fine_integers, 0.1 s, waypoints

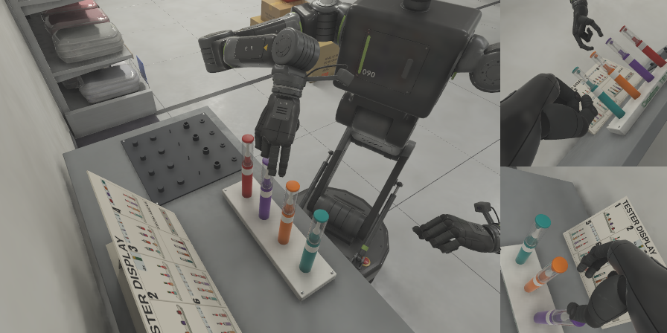R 488 -64 269, 0 -1 -100, 94 33 0, 46, tips 15 16 124, 24 77 125, 6 77 125, -10 40 66, -22 39 59. L 388 250 117, 55 -57 -61, -25 58 -77, 0, tips 35 -65 102, 21 -42 64, 6 -40 64, -10 -38 59, -22 -37 55. Base. Camera 916 159 741, -57 -40 -72, -59 80 2
48816,-6357,26931,18107,25605,-129,4610,1485,1603,12417,2424,7741,12489,620,7686,12522,-983,3992,6568,-2155,3932,5914,38765,24983,11723,-6606,24006,-10798,0,3474,-6511,10222,2074,-4218,6372,576,-3981,6420,-995,-3768,5879,-2214,-3741,5485,0,0,0

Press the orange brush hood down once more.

50240,-2709,26776,18172,25687,-23,4577,1505,1670,12441,2418,7706,12537,615,7674,12515,-986,3983,6568,-2141,3934,5871,38761,24976,11726,-6704,24067,-10788,0,3475,-6486,10138,2076,-4214,6368,576,-3982,6408,-999,-3771,5872,-2174,-3715,5490,21,32,0
